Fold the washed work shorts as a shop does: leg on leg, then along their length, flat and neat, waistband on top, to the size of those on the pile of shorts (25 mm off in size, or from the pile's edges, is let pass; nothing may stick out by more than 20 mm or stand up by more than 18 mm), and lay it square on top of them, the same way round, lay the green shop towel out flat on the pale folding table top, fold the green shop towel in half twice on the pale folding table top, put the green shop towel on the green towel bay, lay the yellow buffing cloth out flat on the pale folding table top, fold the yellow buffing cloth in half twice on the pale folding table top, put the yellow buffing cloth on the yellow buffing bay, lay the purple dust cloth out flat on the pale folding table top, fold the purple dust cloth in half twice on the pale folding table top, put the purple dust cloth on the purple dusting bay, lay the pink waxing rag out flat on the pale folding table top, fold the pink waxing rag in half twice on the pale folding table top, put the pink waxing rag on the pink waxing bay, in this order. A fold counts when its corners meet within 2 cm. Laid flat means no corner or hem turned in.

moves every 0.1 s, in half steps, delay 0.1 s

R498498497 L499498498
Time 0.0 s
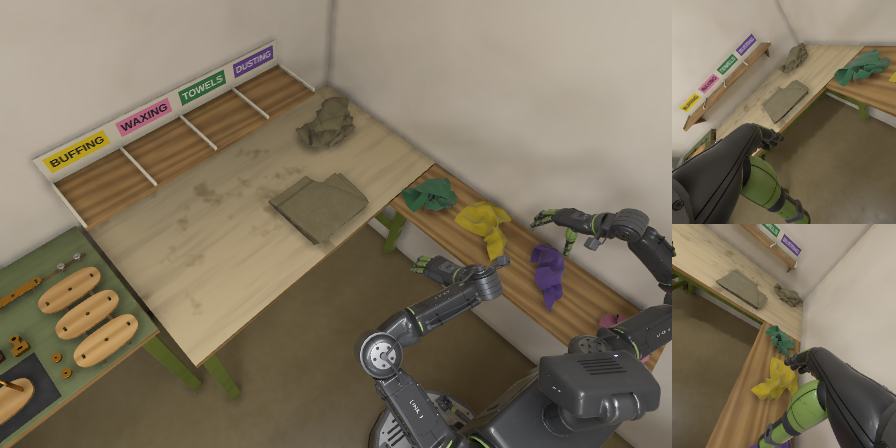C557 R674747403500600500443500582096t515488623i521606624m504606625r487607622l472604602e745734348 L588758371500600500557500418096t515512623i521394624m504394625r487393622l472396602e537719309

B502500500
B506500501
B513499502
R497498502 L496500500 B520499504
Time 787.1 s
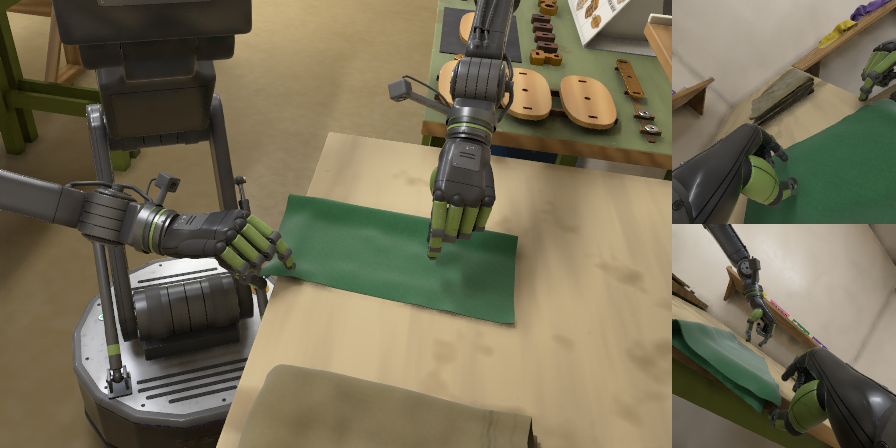C539 R488645405574564480562423483027t515518624i515576625m506544575r490540566l479539560e364612422 L540635413488597477514524596014t515473625i515433625m506456574r490460566l479461560e567571515

R506498500 L460492527
R504498502 L462492525
R502496502 L462494524
L462498522
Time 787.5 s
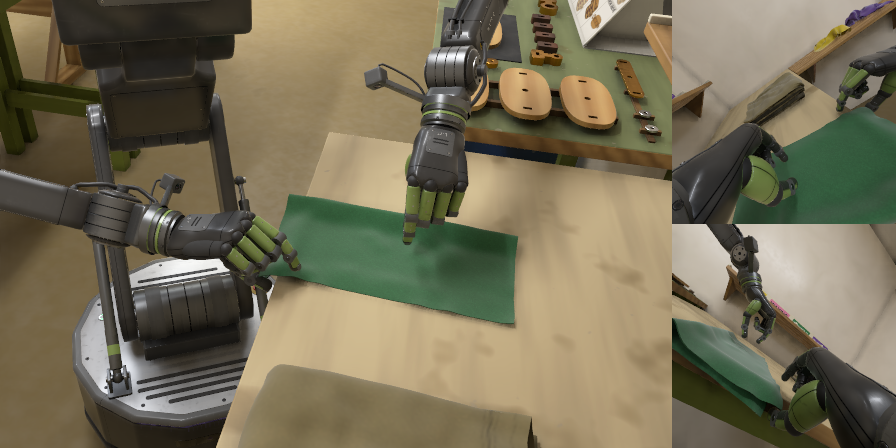C539 R490645405574564480562423483027t515518624i515576625m506544575r490540566l479539560e366612422 L532634418488597477514524596014t515473625i515433625m506456574r490460566l479461560e567570519

R498492500 L467500520
R498488500 L467498518
R498484500 L467498516
R498482502 L467498514
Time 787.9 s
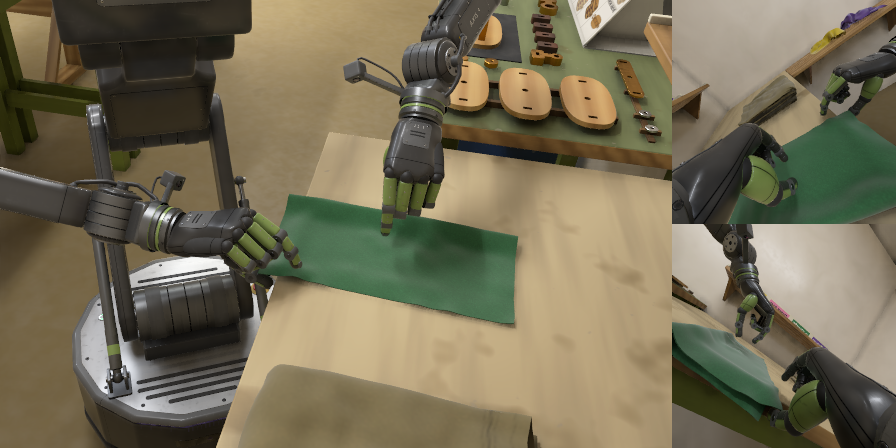C539 R490643405574564480562423483027t515518624i515576625m506544575r490540566l479539560e366612422 L525634422488597477514524596014t515473625i515433625m506456574r490460566l479461560e567571521

R500480504 L469500514
R500480504 L467498516498500500500
R498480504 L467498516
R498484504 L469498512
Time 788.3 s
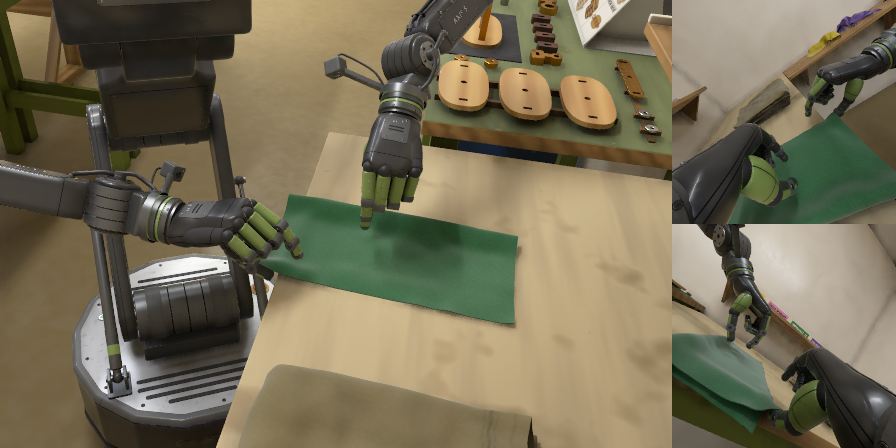C539 R490639405574564480562423483027t515518624i515576625m506544575r490540566l479539560e366610420 L518634425488597477514525596014t515473625i515433625m506456574r490460566l479461560e567572521

R498488504 L471498510
R496492504 L471498510
R498494506 L469498512
R499496510 L467498512
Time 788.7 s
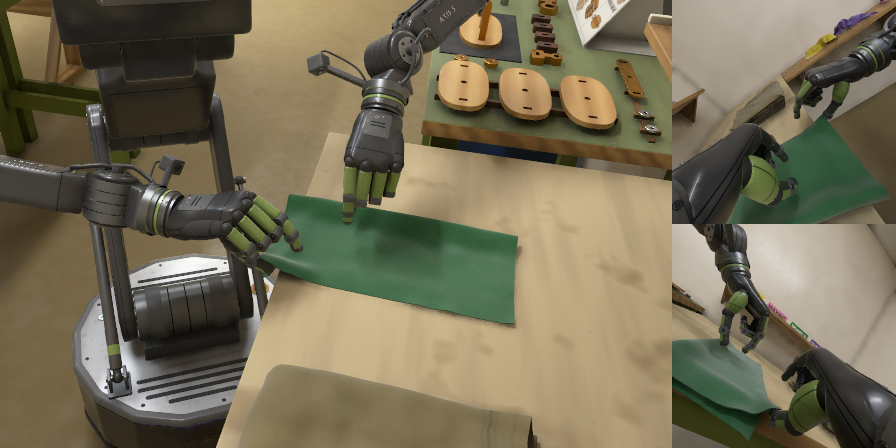C539 R490637406574564480562423483027t515518624i515576625m506544575r490540566l479539560e365608419 L512634427488597477514525596014t515473625i515433625m506456574r490460566l479461560e567574520

R501496516 L467498510
R501496518 L467500510
R503498518 L469500508
R505496518 L472500506
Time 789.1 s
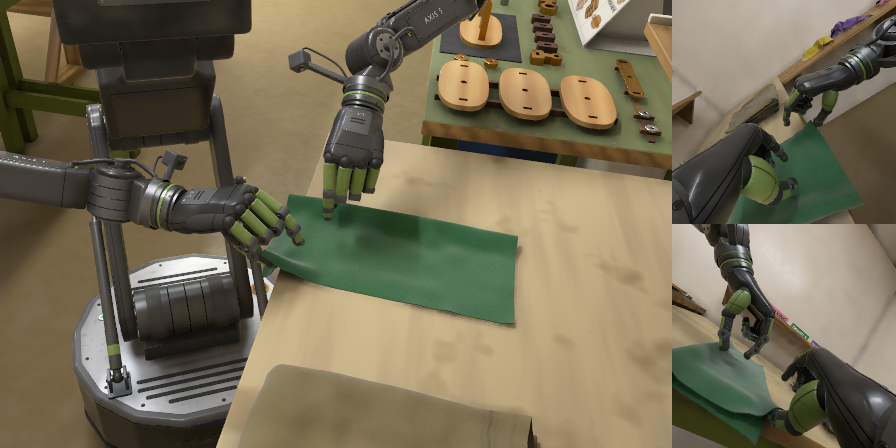C539 R491637409574564480562423483027t515518624i515576625m506544575r490540566l479539560e366608419 L506635429488596477514525596014t515473625i515433625m506456574r490460566l479461560e566576518

R505496514 L480502505
R505496510 L486504503
R508498507 L490506503
R510498505 L490508503
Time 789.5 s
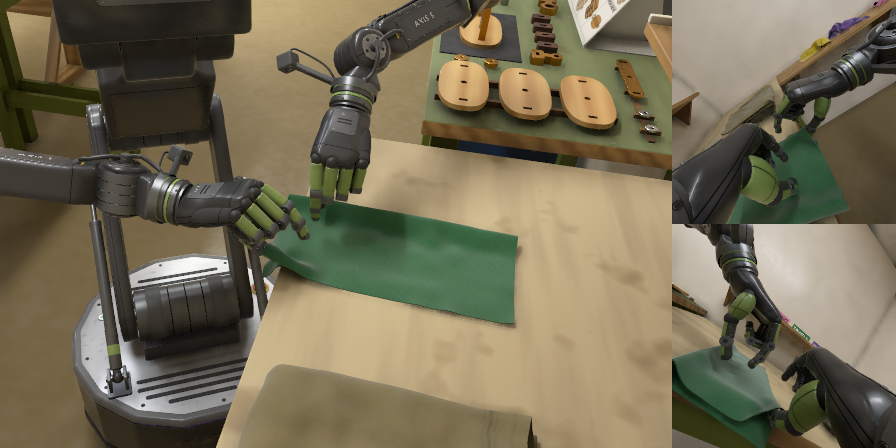C539 R492637411574564480562423483027t515518624i515576625m506544575r490540566l479539560e367608418 L502636430488597477514525596014t515473625i515433625m506456574r490460566l479461560e566579516

R510498503 L492510503
R508496501e513490491 L496512504
R506496500 L498508502
R504496500 L498506502
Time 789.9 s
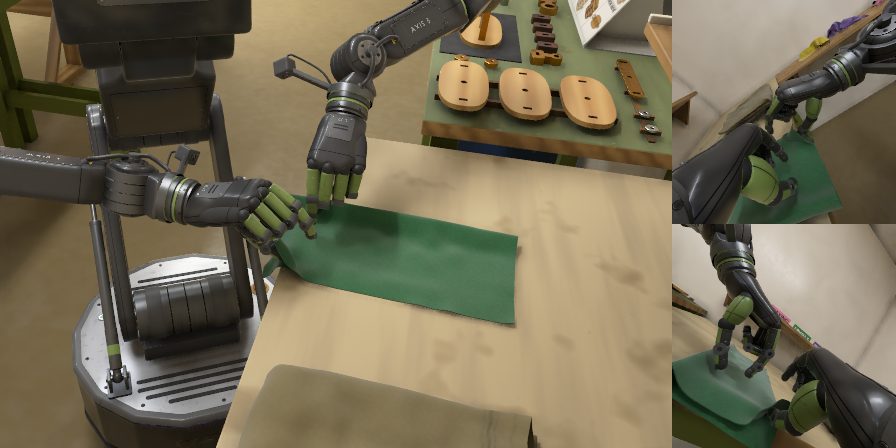C539 R495637411574564480562423483027t515518624i515576625m506544575r490540566l479539560e370608417 L501638430488597477514525596014t515473625i515433625m506456574r490460566l479461560e566581515

hold
hold
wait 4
R498500502
R498502502
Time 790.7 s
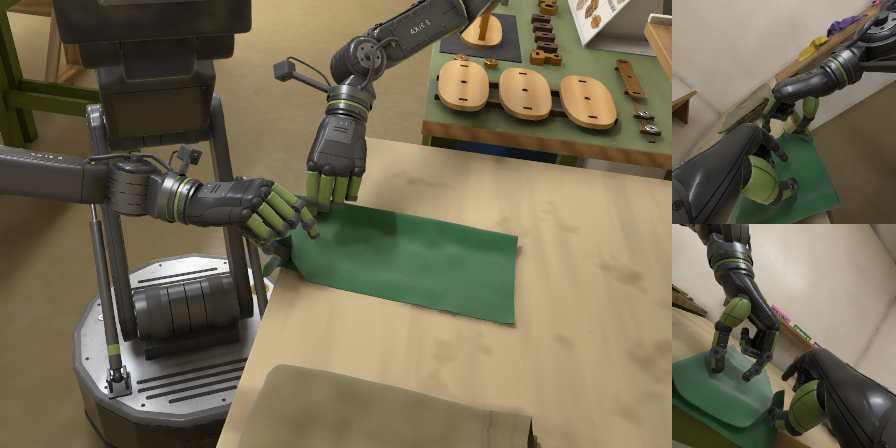C539 R495637411574564480562423483027t515518624i515576625m506544575r490540566l479539560e371607417 L501639430488597477514525596014t515473625i515433625m506456574r490460566l479461560e565581515

R498502502
R498502500
R498502500t500499500
R498502502
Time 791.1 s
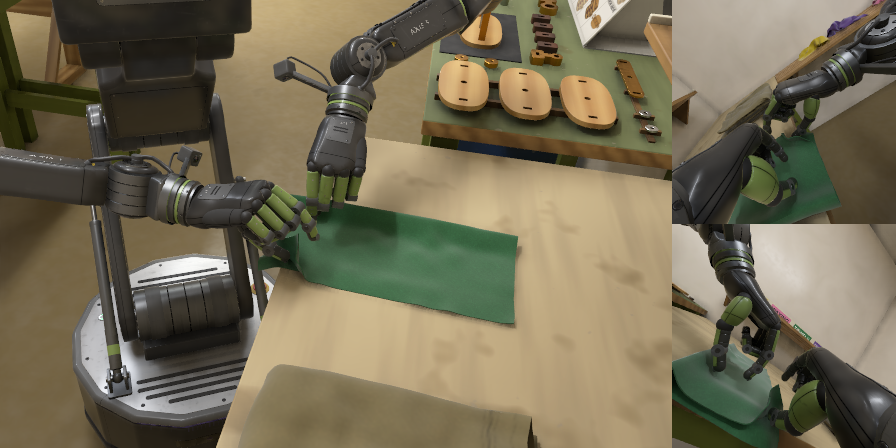C539 R495637411574564480562423483026t515518624i515576625m506544575r490540566l479539560e371608417 L501639430488597477514525596014t515473625i515433625m506456574r490460566l479461560e565581515

hold
Rt500497500
Rt500496500
hold
R500500502t500495501
hold
Rt500495501
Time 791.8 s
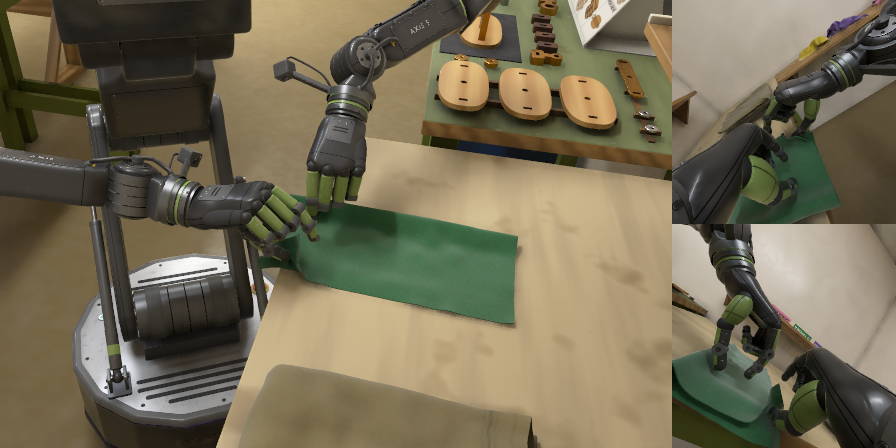C539 R495638411574564480562423483025t515519624i515576625m506544575r490540566l479539560e371608418 L501639430488597477514525596014t515473625i515433625m506456574r490460566l479461560e565581515

Rt500494501
hold
hold
Rt500493500
hold
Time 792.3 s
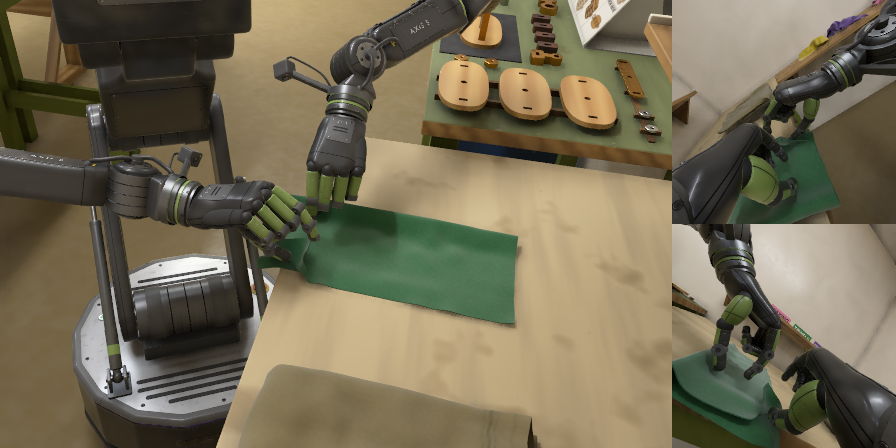C539 R495638411574564480562423483026t515519625i515576625m506544575r490540566l479539560e371608417 L501639430488597477514525596014t515473625i515433625m506456574r490460566l479461560e565581515

hold
Rt500493500
Rt500492500
hold
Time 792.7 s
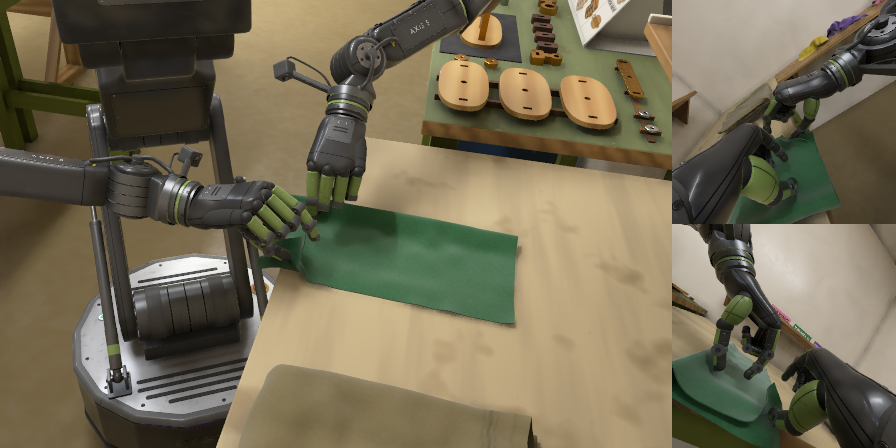C539 R495638411574564480562423483026t515518624i515576625m506544575r490540566l479539560e371608417 L501639430488597477514525596014t515473625i515433625m506456574r490460566l479461560e565581515

hold
L498500500
Rt500492501 L496502500
L496504502
L498506502
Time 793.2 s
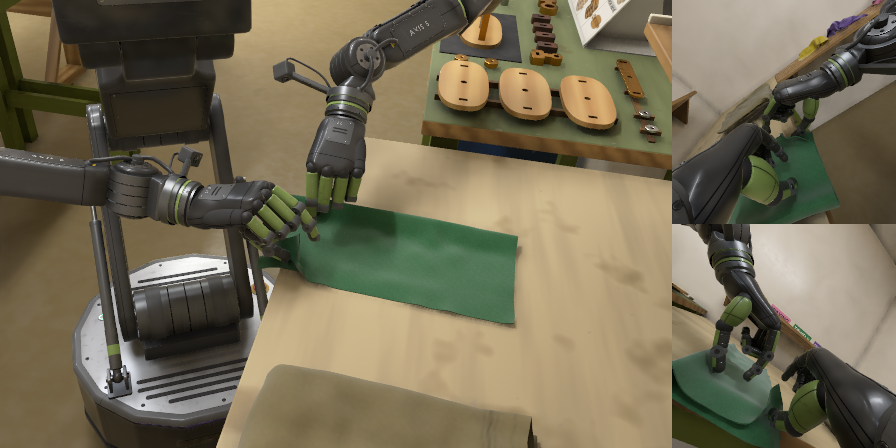C539 R495637411574564480562423483027t515518624i515576625m506544575r490540566l479539560e371608417 L501640430488597477514525596014t515473625i515433625m506456574r490460566l479461560e565581515

R498502502 L500506500
L500504500
hold
R498502502
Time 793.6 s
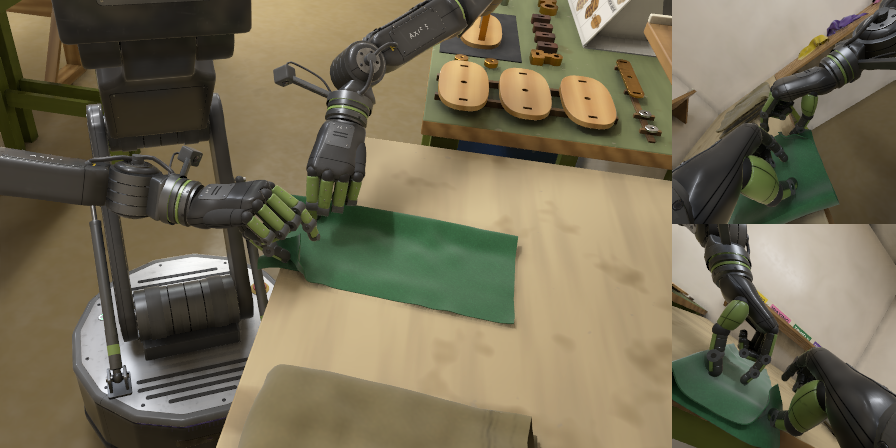C539 R495637411574564480562423483027t515518624i515576625m506544575r490540566l479539560e371608417 L501641430488597477514525596014t515473625i515433625m506456574r490460566l479461560e565582515

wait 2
R498500502
Rt501492500
R498502502 L498500502
hold
L498500500
Rt500493501 L498500500
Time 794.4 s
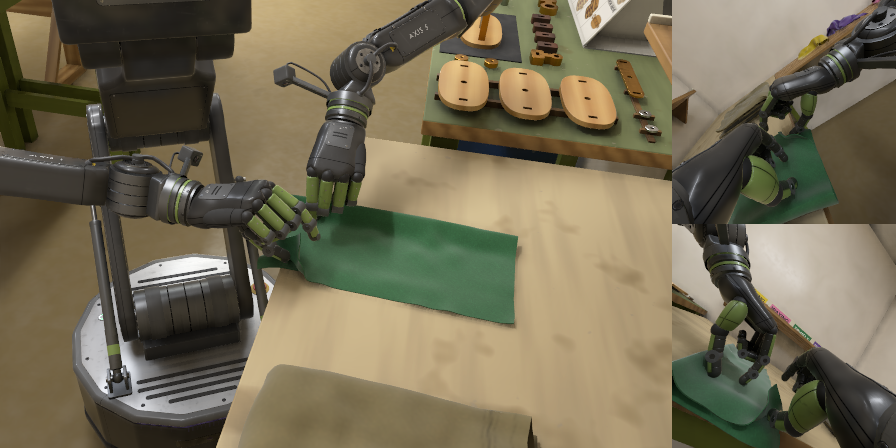C539 R495637411574564479562423483028t515517624i515576625m506544575r490540566l479539560e371608417 L501641430488597477514525596013t515473624i515433625m506456574r490460566l479461560e565582515

L498500502
L497500508
Rt500493500 L497500510
R498502502 L499500510t501501500
L499500510
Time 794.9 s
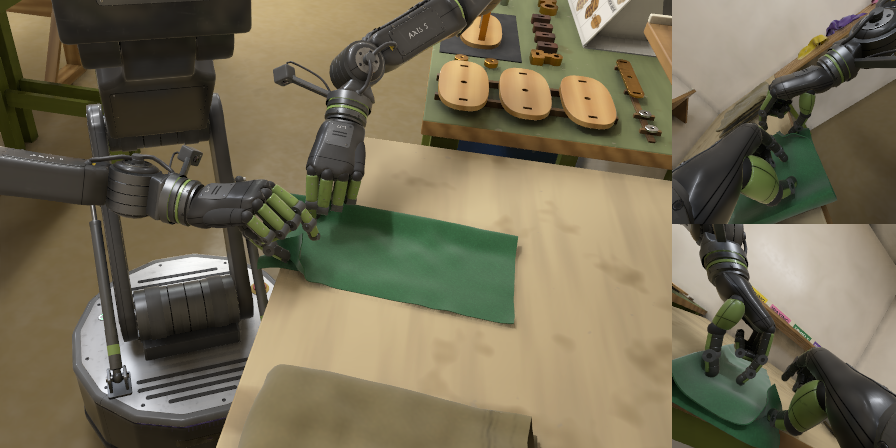C539 R495637411574564480562423483028t515517625i515576625m506544575r490540566l479539560e371608417 L501641431488597477514525596012t515472624i515433625m506456574r490460566l479461560e565582516

L499498512
L497498512t500503500
L497500510t500503501
Rt500494500 L499500510t500503501
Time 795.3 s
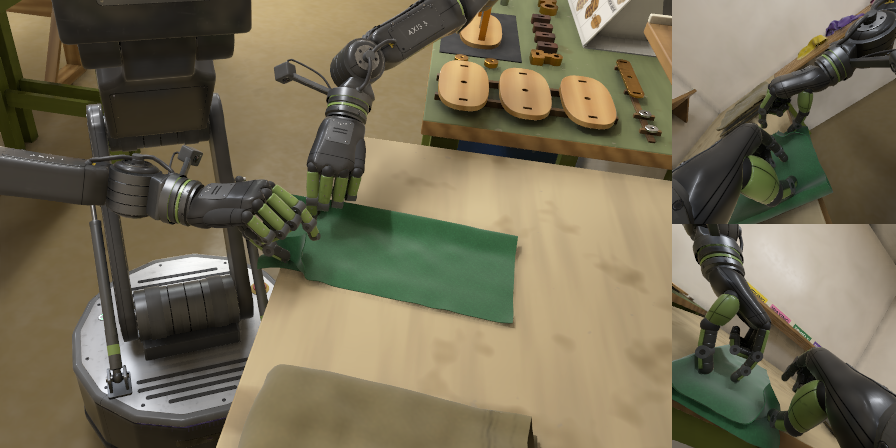C539 R495637411574564480562423483028t515517624i515576625m506544575r490540566l479539560e371608417 L501641434488597477514525596012t515471624i515433625m506456574r490460566l479461560e565581518

L499500512t500504501
L497500510
Rt499494500 Lt499506501
L498498502
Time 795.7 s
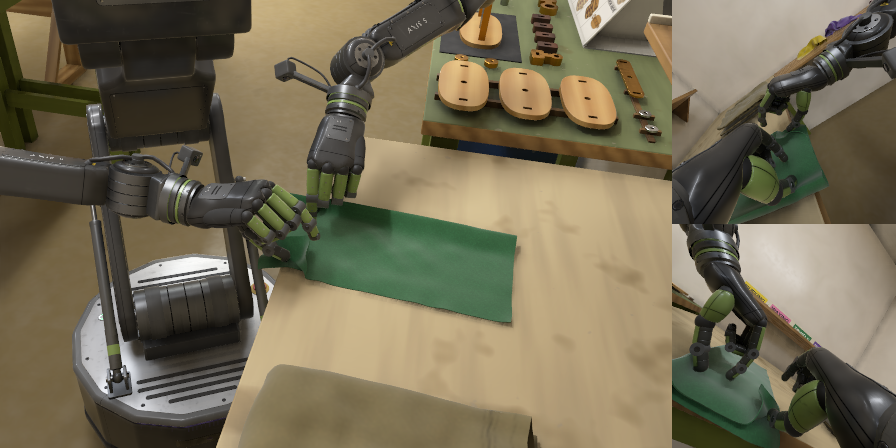C539 R495637411574564480562423483028t516517624i515576625m506544575r490540566l479539560e371608417 L501642435488596477514525596011t515471624i515433625m506456574r490460566l479461560e565580519

Lt499507501
hold
Rt499495501
hold
Rt499496501
